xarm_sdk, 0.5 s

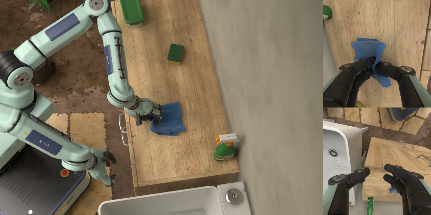R 560 178 943, 18 31 -93, -79 61 5, 36, tips 0 -30 176, 15 28 178, -15 29 178. L 537 481 871, 32 31 -90, -63 -63 -44, 0, tips 0 7 173, 15 -10 177, -15 -9 176. Camera 1002 -119 2509, -25 36 -90, 81 59 1
right.set_servo_cartesian([560.0, 178.4, 943.0, 176.7, 20.5, -128.9])
right.set_gripper_position(201)
right.move_thumb(0.0, -30.1, 176.4)
right.move_index(15.2, 28.2, 178.1)
right.move_middle(-15.2, 28.7, 177.9)
left.set_servo_cartesian([536.7, 481.1, 870.8, -153.6, -0.1, -45.1])
left.set_gripper_position(0)
left.move_thumb(0.0, 6.9, 172.8)
left.move_index(15.2, -10.0, 176.6)
left.move_middle(-15.2, -9.3, 176.3)

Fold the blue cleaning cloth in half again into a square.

right.set_servo_cartesian([560.0, 178.2, 942.9, 176.7, 20.6, -128.9])
right.move_thumb(0.0, -29.3, 176.3)
right.move_index(15.2, 27.7, 178.0)
right.move_middle(-15.2, 28.1, 177.8)
left.set_servo_cartesian([517.2, 460.5, 850.4, -146.2, -0.1, -45.2])
left.move_thumb(0.0, -13.0, 161.7)
left.move_index(15.2, 8.5, 168.1)
left.move_middle(-15.2, 8.3, 168.0)
